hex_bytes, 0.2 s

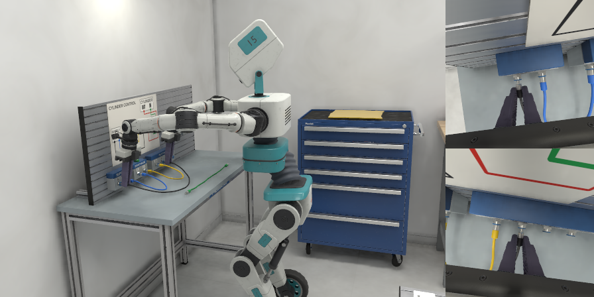R -305 554 2169, -18 98 7, 36 0 93, 13. L -447 555 1812, -18 98 7, 37 0 93, 13. Base. Camera 621, -1 22 97, 100 4 0

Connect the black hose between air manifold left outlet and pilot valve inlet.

83980180C800800800FFF83780280A800800800FFF800800800
